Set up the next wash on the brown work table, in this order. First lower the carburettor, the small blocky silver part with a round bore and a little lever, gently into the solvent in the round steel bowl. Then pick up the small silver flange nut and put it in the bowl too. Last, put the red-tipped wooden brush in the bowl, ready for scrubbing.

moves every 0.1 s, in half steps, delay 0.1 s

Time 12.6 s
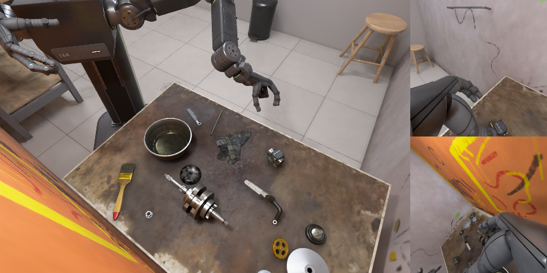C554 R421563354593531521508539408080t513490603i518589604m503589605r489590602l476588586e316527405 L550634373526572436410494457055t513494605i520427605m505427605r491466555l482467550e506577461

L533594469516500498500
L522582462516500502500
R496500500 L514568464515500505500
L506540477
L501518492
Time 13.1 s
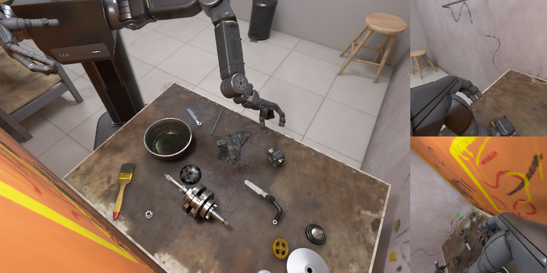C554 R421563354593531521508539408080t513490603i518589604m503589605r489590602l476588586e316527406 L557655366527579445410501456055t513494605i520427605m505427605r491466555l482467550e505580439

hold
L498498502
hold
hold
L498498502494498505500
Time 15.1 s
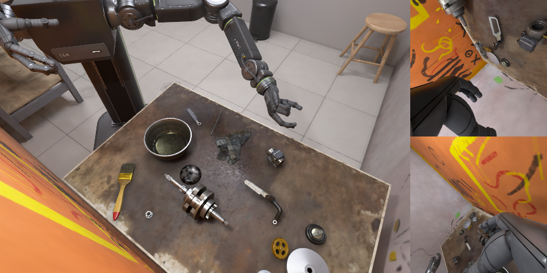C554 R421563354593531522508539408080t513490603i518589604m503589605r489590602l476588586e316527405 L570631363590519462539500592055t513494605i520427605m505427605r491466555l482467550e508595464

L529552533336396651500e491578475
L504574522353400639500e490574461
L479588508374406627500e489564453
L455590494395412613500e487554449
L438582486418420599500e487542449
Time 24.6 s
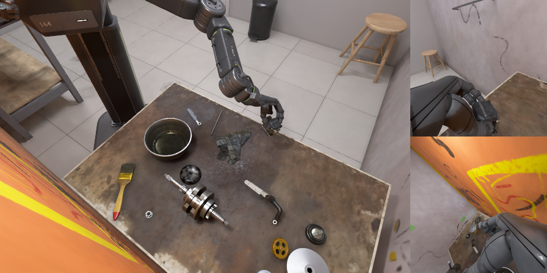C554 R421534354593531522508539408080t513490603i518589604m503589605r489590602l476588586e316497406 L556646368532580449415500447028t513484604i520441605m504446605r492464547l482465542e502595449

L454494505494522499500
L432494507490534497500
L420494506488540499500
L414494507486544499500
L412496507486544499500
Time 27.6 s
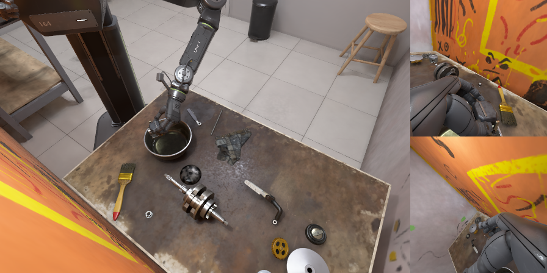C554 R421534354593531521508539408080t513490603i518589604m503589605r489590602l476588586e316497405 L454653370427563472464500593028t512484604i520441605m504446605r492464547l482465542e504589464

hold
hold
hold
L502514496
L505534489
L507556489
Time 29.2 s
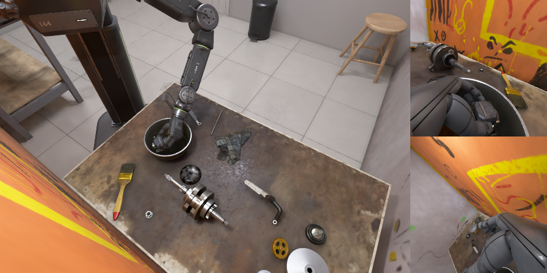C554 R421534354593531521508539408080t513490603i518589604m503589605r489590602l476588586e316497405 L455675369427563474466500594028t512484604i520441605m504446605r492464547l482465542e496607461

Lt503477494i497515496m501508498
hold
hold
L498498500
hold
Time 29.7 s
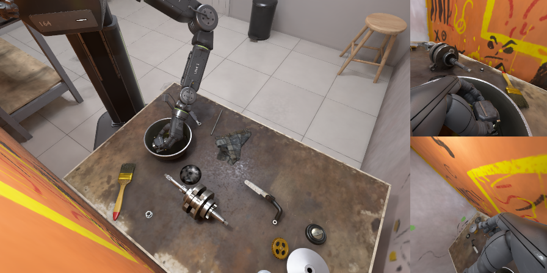C554 R421534354593531521508539408080t513490603i518589604m503589605r489590602l476588586e316497405 L455675369427563474466500594029t513485604i520441605m506447605r492464547l482465542e496607461

hold
R498498502 L498498502
hold
hold
L498498500
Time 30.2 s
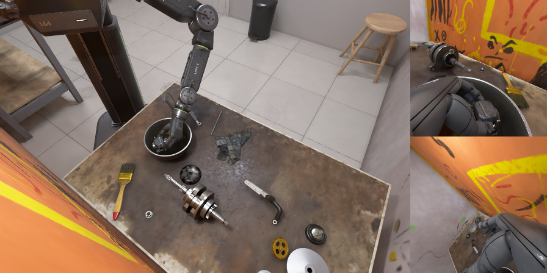C554 R421534354593531521508539408080t513490603i518589604m503589605r489590602l476588586e316497405 L455675369427563474466500594028t513485604i519441605m506446605r492464547l482465542e497607461

hold
Lt502484496i499510497m500506497
Lt500495499i500503499m500502499
Lt500501500i500499500m500499500
Lt500501500i500498500m500498500
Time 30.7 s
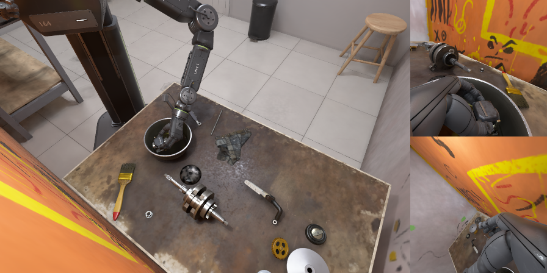C554 R421534354593531521508539408080t513490603i518589604m503589605r489590602l476588586e316497405 L455675369427563474466500594029t513485604i520440605m506446605r492464547l482465542e496607461

Lt500501500i499498500m500498500
Lt501502500i500498500m500497500
Lt501505500i500494500m500492500r500500501l500500501
Lt501508500i500492500m500484499r500501505l500501503
Li500494500m500488499r500501504l501502505
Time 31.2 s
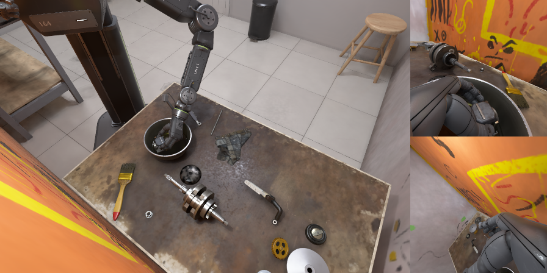C554 R421534354593531521508539408080t513490603i518589604m503589605r489590602l476588586e316497405 L455675369427563474466500594039t513490604i520436605m506441606r492464547l482465543e497607461

Lt500503500m500494500r500502504l500501503
Lt499498500r500501504
Lt499496500r500500504l500500501
Ll501501503
hold
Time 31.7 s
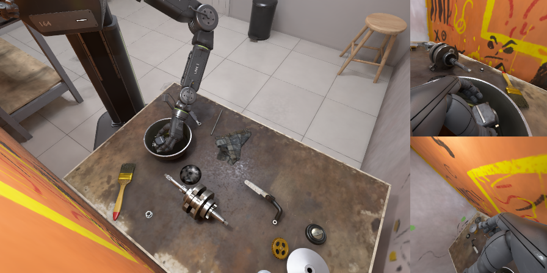C554 R421534354593531521508539408080t513490603i518589604m503589605r489590602l476588586e316497405 L455675369427563474466500594051t513494604i520431605m506430605r492466554l481466547e497606461

hold
L496490502l500500501
L496478502
L496458500
L498440498498498500500
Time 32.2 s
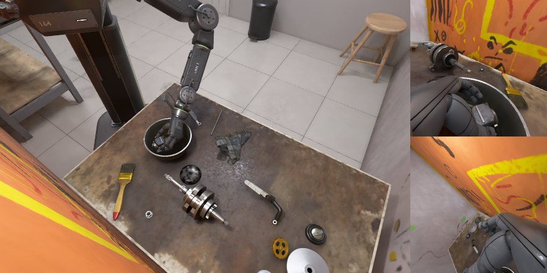C554 R421534354593531521508539408080t513490603i518589604m503589605r489590602l476588586e316497405 L455674369427563474466500594049t512492604i520431605m506430605r492466555l482467550e497606461

L499418486498494500500
L503408470498488502500
L506414437496478504500
L509432409497468506500
L511458386496462504500
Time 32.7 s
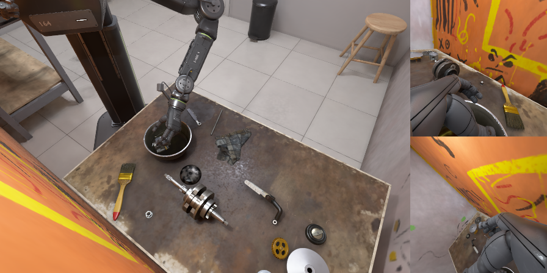C554 R421534354593531521508539408080t513490603i518589604m503589605r489590602l476588586e316497405 L455658363428562468460500592049t512492604i520431605m506430605r492466555l482467550e502596459

L512478376500458502500e476538420
L511494372505458493500
L509504372511458487500
L506516379516462482500
L502528385520464480500
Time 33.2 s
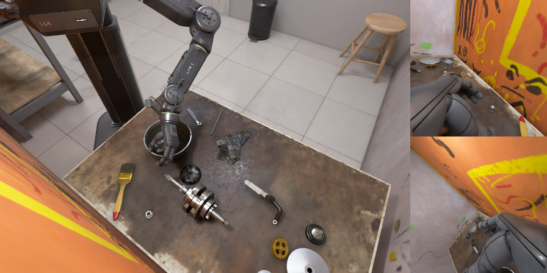C554 R421534354593531521508539408080t513490603i518589604m503589605r489590602l476588586e316497405 L459653337441563450435500576049t512492604i520431605m506430605r492466555l482467550e497602442

L496542398522468478500e428530385
L489556411522472478500
L483562433518480482500
L481558456515486486500
L486540479
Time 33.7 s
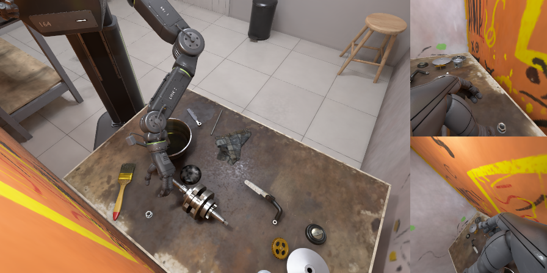C554 R421534354593531521508539408080t513490603i518589604m503589605r489590602l476588586e316497406 L459663315462578450420499560049t512492604i520431605m506430605r492466555l482467550e483609419

hold
hold
hold
hold
hold
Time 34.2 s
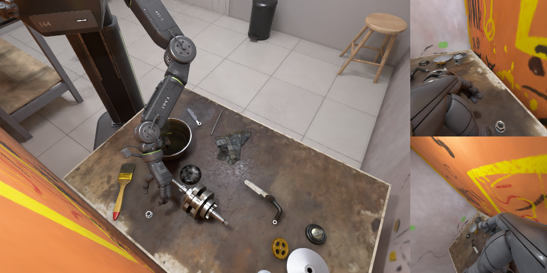C554 R421534354593531521508539408080t513490603i518589604m503589605r489590602l476588586e316497406 L457668312466581451418500557049t512492604i520431605m506430605r492466555l482467550e477611415

hold
hold
L498500500
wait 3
L500498502
Lt500502501i499497501m499504499
Lt500507501i497490501m499516491
Lt500514500i495485500m499531473
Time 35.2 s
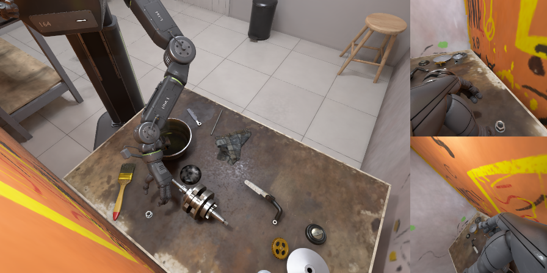C554 R421534354593531521508539408080t513490603i518589604m503589605r489590602l476588586e316497406 L457669312466581451418500557050t512493605i519428606m505433605r492466555l482467550e477611415

Lt501515498i495485498m500527466
Lt501511498i496491498m501515469
hold
hold
Lm500500498
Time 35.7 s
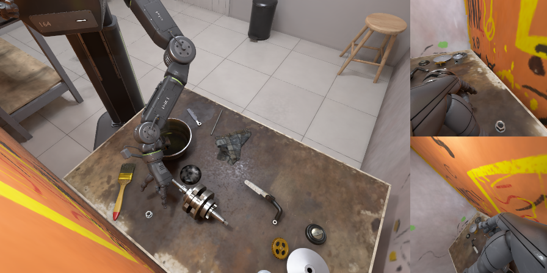C554 R421534354593531521508539408080t513490603i518589604m503589605r489590602l476588586e316497406 L457669312466581451418500557059t513510603i513412604m505464565r492466555l482467550e477611415

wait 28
L498502500502500498500t500498500i500501500
L491516491508506495500t500489501i500506501
L484534480513512491500t500484501i500511501
L477552470513514489500t500485501i500510500
L477562468511512491500t500487500
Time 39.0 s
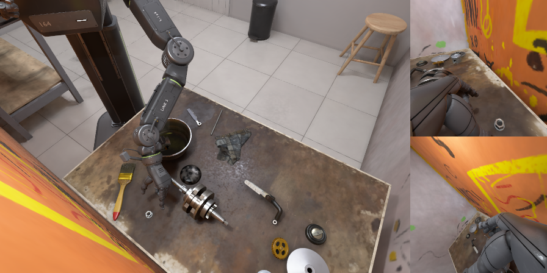C554 R421534354593531521508539408080t513490603i518589604m503589605r489590602l476588586e316497406 L456673310467584457421500561042t513498604i513423607m505464563r492466555l482467550e472611410

L479556474507508493500t499495500i499507499
L482546482t499495500i499508500
L487532487t500496500i500504500
L489524493t500497500i500504500
L494512497t501494499i501507499m500500499
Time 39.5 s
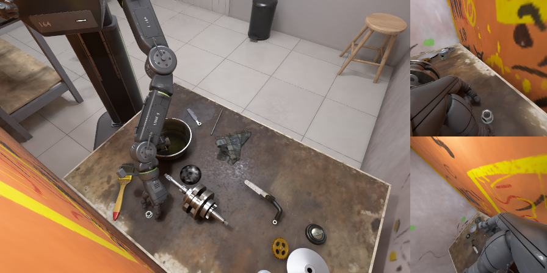C554 R421534354593531521508539408080t513490603i518589604m503589605r489590602l476588586e316497406 L452684305468587462424500565027t513487605i512433606m505464563r492466555l482467550e459613403

Lt500499500i500502500
hold
hold
Lt500498500i500504500
Lt500496500i500506500
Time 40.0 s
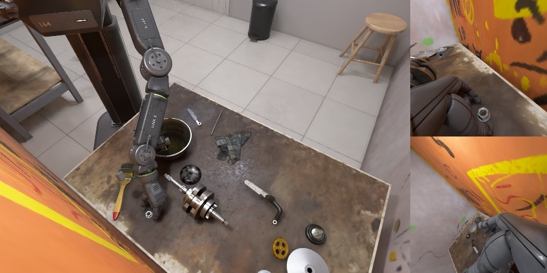C554 R421534354593531521508539408080t513490603i518589604m503589605r489590602l476588586e316497406 L452685304468587462424500564024t513486604i513435606m505464562r492466555l482467550e458613403

Lt500496500i500506500
Lt500496500i500506500
Lt500496500i500507500
Lt500496500i500507500
Lt500496500i501507500
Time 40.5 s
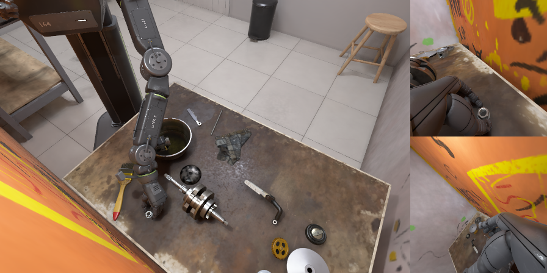C554 R421534354593531521508539408080t513490603i518589604m503589605r489590602l476588586e316497406 L452685304468587462424500564013t513480605i513445606m505464562r492466555l482467550e458613403

Lt500496500i501507500
Lt500499500i501503499
Lt500493498i501508497l500500499
Lt501487496i502513495m500500497r500500497l500500498
Lt501484495i502515494l501500498
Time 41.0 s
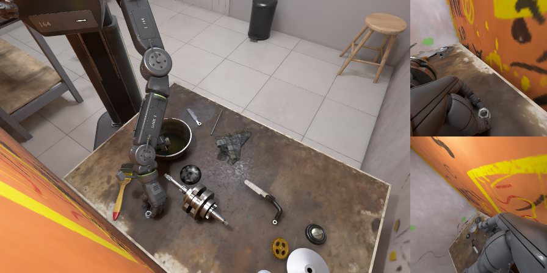C554 R421534354593531521508539408080t513490603i518589604m503589605r489590602l476588586e316497406 L452685304468587462424500564009t513478605i514450606m505464562r492466555l482467549e458613403

Ll501499498
Lt501484496i502516494m500500497r500500498l501499498
Lr500500498l500500498
Lm500500497r500500498l500500498
hold
L500488502t502484495m500500498r500500498l500500498
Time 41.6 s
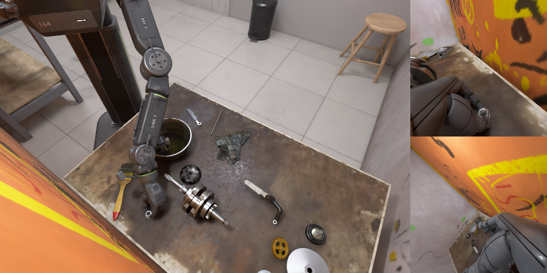C554 R421534354593531521508539408080t513490603i518589604m503589605r489590602l476588586e316497406 L452685304468587462424500564008t513477605i513450606m505463556r492466550l482467546e458613403

L500476500
L500458500i503515494m500500498r499499498l500499498e530484503
L498442502e541478506
L501422508e556474512
L501408514496500504500m500499499r500499499l500499499e566472521
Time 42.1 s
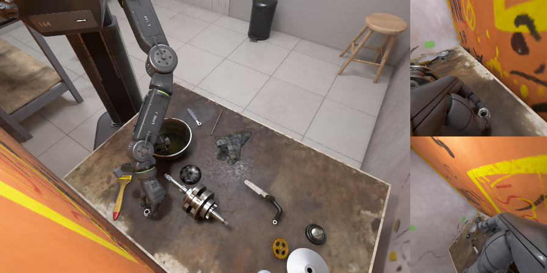C554 R421534354593531522508539408080t513490603i518589604m503589605r489590602l476588586e316497406 L452678304468587462423500564008t513477604i514450606m505463554r491465548l482466543e463611404

L508400535491502509500
L514404559485506516500
L523420588478508520500
L527442606474510525500
L528460620476510523500
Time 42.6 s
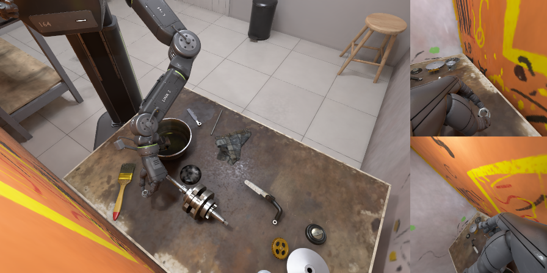C554 R421534354593531522508539408080t513490603i518589604m503589605r489590602l476588586e316497406 L454659315460580455425500566008t513477604i514450606m505462553r492464547l482465542e481607415

L529474624482512518500e575474621
L529486626494512505500
L527496624505512493500
L524506616516510482500
L519512605524510475500t503485495
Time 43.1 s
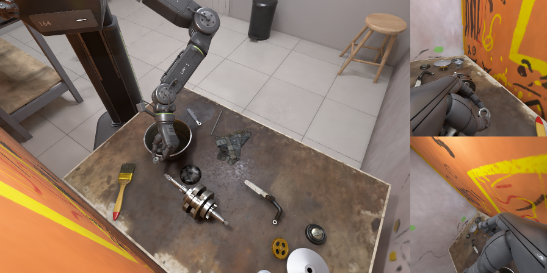C554 R421534354593531522508539408080t513490603i518589604m503589605r489590602l476588586e316497405 L461654343454576454430501572008t513477604i514450606m505462553r492464547l482465542e499599444

L518516595529508471500
L517520589531508469500
L517522587531506469500
L514524583529506469500
L511526573527504471500
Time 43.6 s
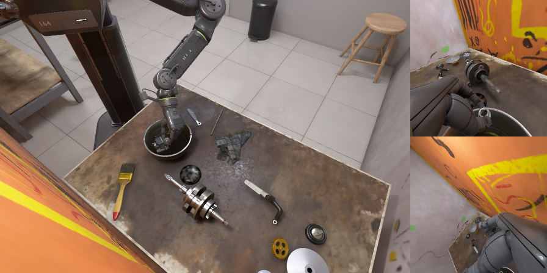C554 R421534354593531522508539408080t513490603i518589604m503589605r489590602l476588586e316497405 L466659363470592473434501575008t514477604i514450606m505462553r492464547l482465542e504592450

L510526561524504475500
L506518540516502482500
L502508520509502491500
hold
hold
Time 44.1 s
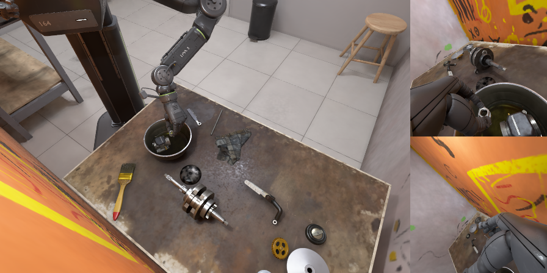C554 R421534354593531521508539408080t513490603i518589604m503589605r489590602l476588586e316497405 L468663372481597484435500576008t514477604i514450606m505462553r492464547l482465542e504591452

hold
L498518502e497506492
L500540502e493516489
L500562500
L500570500
L498570500
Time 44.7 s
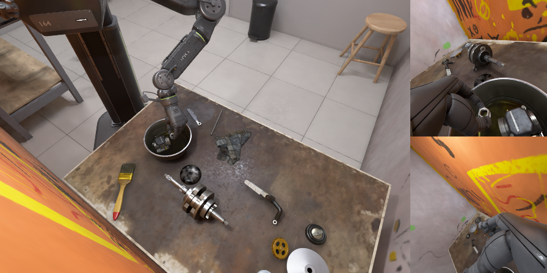C554 R421534354593531521508539408080t513490603i518589604m503589605r489590602l476588586e316497405 L468669371481597484436500576008t514477604i514450606m505462553r492464547l482465542e503593450

L498564502
L498552502
L498538502500500498500
L498524502
L498516500
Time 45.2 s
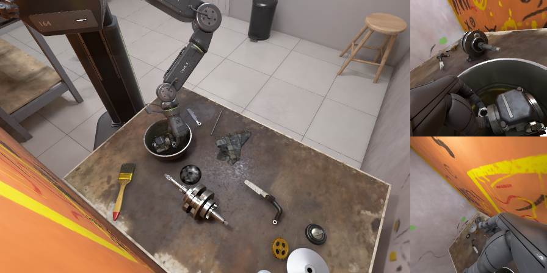C554 R421534354593531521508539408080t513490603i518589604m503589605r489590602l476588586e316497405 L468683371481597485436500577008t514477604i514450606m505462553r492464547l482465542e499601449

hold
Lt500485496i502516494
hold
hold
Lt501486496i501514494l500500501
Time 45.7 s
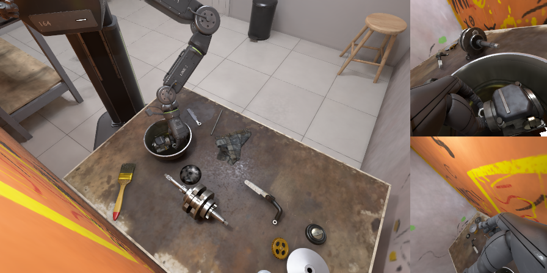C554 R421534354593531521508539408080t513490603i518589604m503589605r489590602l476588586e316497405 L468684371482597485436500576008t513477604i515450606m505462553r492464547l482465542e499602448

Lt501493498i500505497m500501504r500500501
Lt501500500i499494500m500500506r500502506l501502504
Lt500503500i498491500m500501507r500502507l501502506
Li498492500l501502506
Lm500501503r500500503l500501505
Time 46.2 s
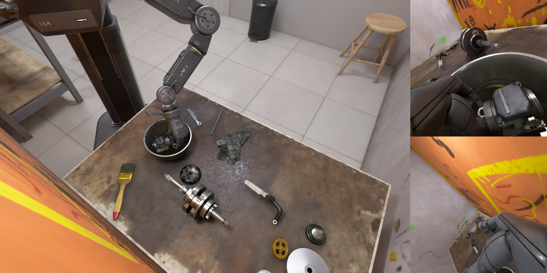C554 R421534354593531521508539408080t513490603i518589604m503589605r489590602l476588586e316497405 L468684371482597485435500576011t513478604i514445605m505463559r492466552l482467546e499602448

Li500499500m500500502
Lr500500501l500500502
hold
hold
L500488502
